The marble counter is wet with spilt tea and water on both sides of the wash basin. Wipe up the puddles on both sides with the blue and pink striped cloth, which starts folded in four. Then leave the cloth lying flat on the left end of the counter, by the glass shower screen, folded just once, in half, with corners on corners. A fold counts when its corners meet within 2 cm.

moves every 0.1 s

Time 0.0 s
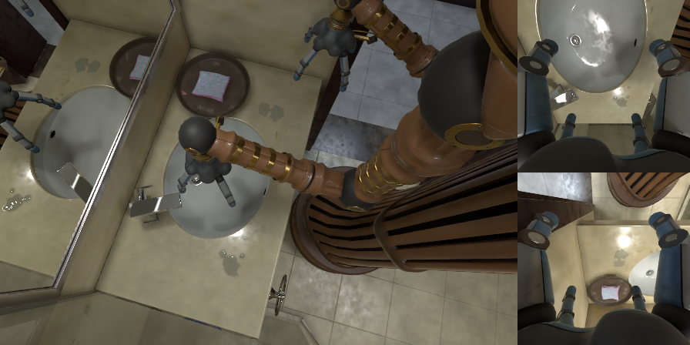C574 R554721412500600500413500450195t500390679i609500679m500609679r391500679e642683366 L465724316500600500587500550195t500610679i610500679m500390679r390500679e562686294

R502499500 L501499500t500499500i497500500m500503500r503500500
Lt500496501m500508502
Lt500477507i497500500m500515504r503500500
L502499499t500477507i496500500m500515504r504500500
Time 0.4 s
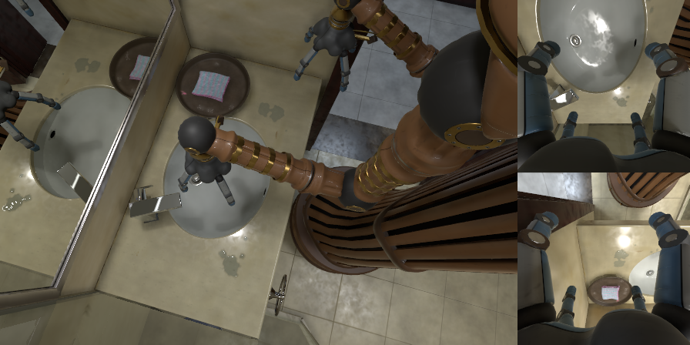C574 R554721412500600500413500450195t500390679i609500679m500609679r391500679e642683366 L465724316500600500587500550187t500604681i607500679m500397680r393500679e562686294

Lt500477506i496500501m500515504r504500501
Lt500477504i495500501m500515503r505500501
Lt500477502i495500500m500515502r505500500
Lt500477501i496500500m500515502r504500500
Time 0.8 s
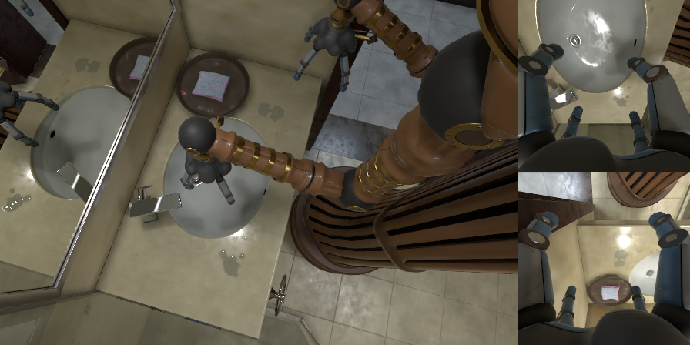C574 R554721412500600500413500450195t500390679i609500679m500609679r391500679e642683366 L465724316500600500587500550130t500568688i600500680m500418685r400500680e562686294

Lt500477499i496500500m500515501r504500500
Lt500477497i495500500m500515500r505500500
Lt500482497m500515500
Lt500487496i495500500m500515499r505500500
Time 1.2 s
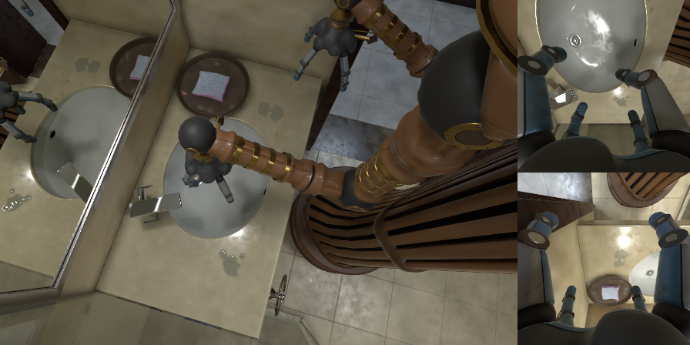C574 R554721412500600500413500450195t500390679i609500679m500609679r391500679e642683366 L465724316500600500587500550087t500542685i595500680m500435685r405500680e562686294

Lt500490496i495500500m500515499r505500500
Lt500491495i495500500m500515498r505500500
Lt500492495i495500499m500514497r505500499
Lt500495497i496500499m500514497r504500499
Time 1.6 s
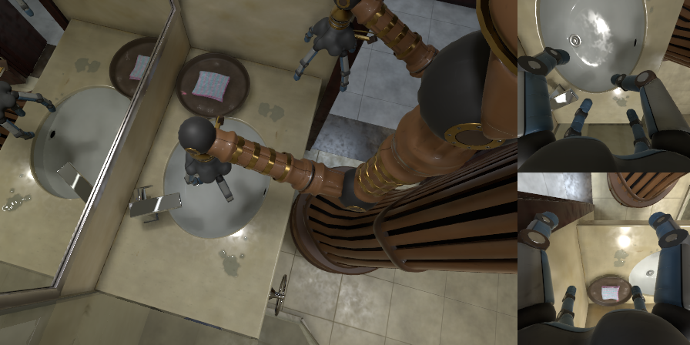C574 R554721412500600500413500450195t500390679i609500679m500609679r391500679e642683366 L465724316500600500587500550059t500531679i589500679m500453683r411500679e562686294

L503498499m500514497
Li499500500m500512497r501500500
Lm500511497
Lm500508498
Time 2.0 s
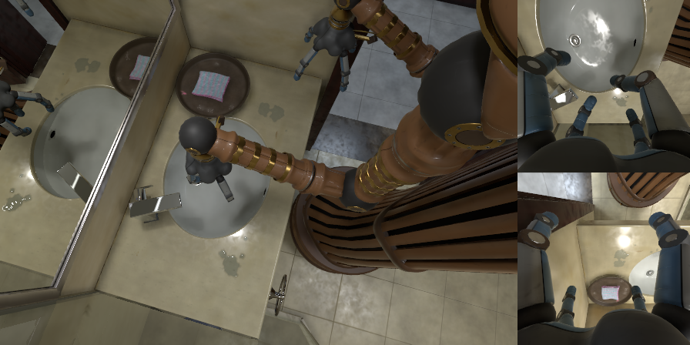C574 R554721412500600500413500450195t500390679i609500679m500609679r391500679e642683366 L466724316500600500587500550045t500530679i587500679m500465680r413500679e562686293

hold
R506501498 L501499505500499500500
R523506491 L500500525500495500500
R540511484 L500501545500490500500
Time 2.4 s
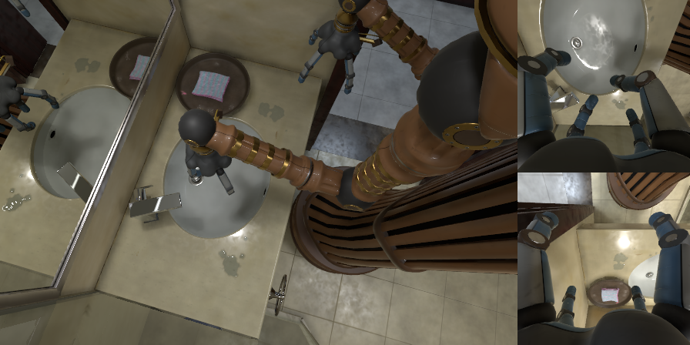C574 R561723409500600500413500450195t500390679i609500679m500609679r391500679e646684364 L465724324501600500584500554040t500530679i587500679m500470679r413500679e561686294

R548513481 L500501553500488501500
R548514481 L500501554500489501500
R547514481 L499502554501489500500
R547513481 L498502553501488500500
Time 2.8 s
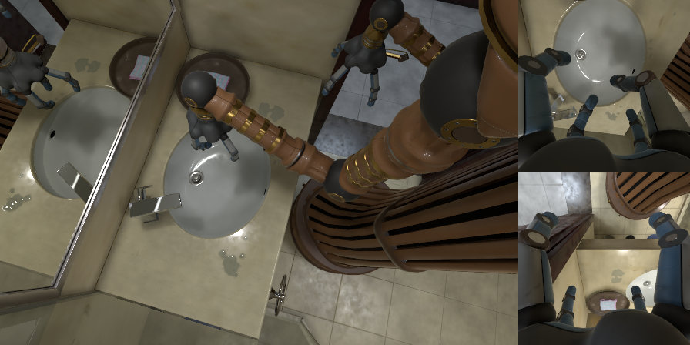C574 R579728402500600500413500450195t500390679i609500679m500609679r391500679e668686355 L465725345500600499574500567040t500530679i587500679m500470679r413500679e553686300

R547513481 L497502553501488501500
R547514481 L497502553501489501500
R547514482 L497501553501489500500
R543512484 L496501553501490501500
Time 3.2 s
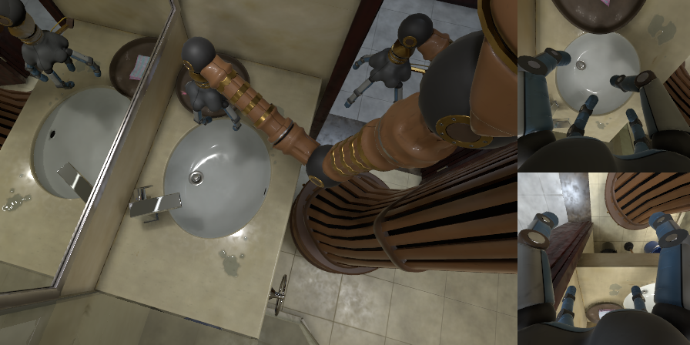C574 R601735393500600500413500450195t500390679i609500679m500609679r391500679e689683345 L462727371500600499559501581040t500530679i587500679m500470679r413500679e543684308

R526507490 L494501553500491501500
L493501553499491501500
L491502553499491502500
L490502553500492502500
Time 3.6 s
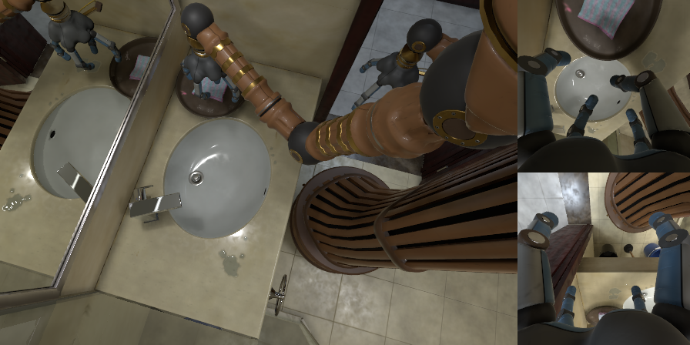C574 R605736392500600500413500450195t500390679i609500679m500609679r391500679e696681341 L459728395499600496547504588040t500530679i587500679m500470679r413500679e531679321

L491501552500492501500
R502499499 L491500551499491501500
L491500551499491502500e474475539
L490500552499492502500
